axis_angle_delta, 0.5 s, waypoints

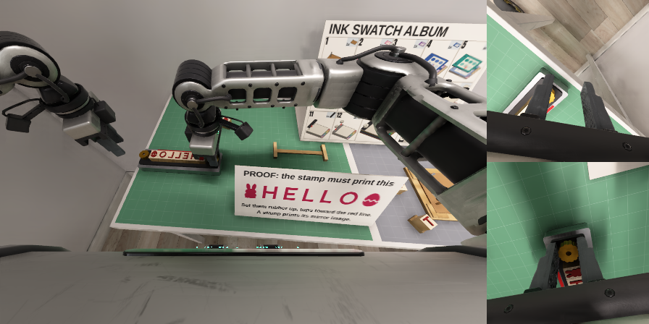R 346 78 49, 0 0 -100, -100 8 0, 24. L 363 327 80, 0 0 -100, 90 44 0, 36. Base. Head 0 59. Camera 108 0 419, 52 0 -86, 0 -100 0

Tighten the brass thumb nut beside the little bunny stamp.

right position: -0.3 0.0 -0.1; rotation: 0.00 0.00 -1.00 35.4; gripper: 2.1
base: 0.0 0.0 0.0
